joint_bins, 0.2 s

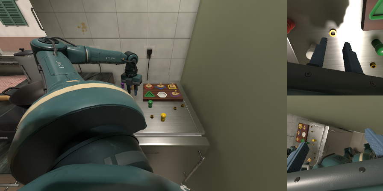R joints 30 132 44 96 -27 99 -126, 187 -237 580, 60 31 -74, -2 -92 -40, 110. L joints 51 109 -65 104 -80 77 38, 275 562 79, -3 -2 -100, 67 -74 0, 32. Torso joints 377. Base. Head 60 38. Camera 72 75 468, 39 68 -62, 87 -50 0

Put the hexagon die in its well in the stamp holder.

129 127 128 129 128 128 128 255 132 155 112 157 135 114 127 73 129 128 128 128 128 128
